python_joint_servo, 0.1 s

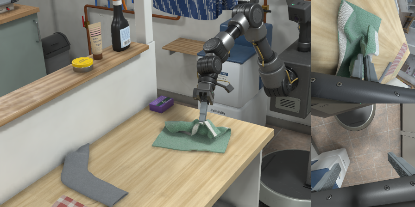R joints 159 -6 -121 67 66 107 -57, 313 51 207, 0 0 -100, 0 100 0, 110. L joints 165 17 102 100 -13 22 115, 137 819 63, -23 65 -72, -22 69 69, 5. Torso joints 368. Camera -604 2133 879, 52 -73 -44, -82 -57 -4
right.servo_j([2.772, -0.101, -2.110, 1.170, 1.149, 1.862, -0.997])
right.gripper.move(0.110)
left.servo_j([2.883, 0.291, 1.780, 1.754, -0.227, 0.388, 2.001])
left.gripper.move(0.005)
torso.move(0.368)

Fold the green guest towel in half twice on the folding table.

right.servo_j([2.774, -0.100, -2.117, 1.174, 1.158, 1.857, -0.994])
left.servo_j([2.862, 0.268, 1.765, 1.749, -0.200, 0.436, 2.016])
left.gripper.move(0.000)
torso.move(0.369)
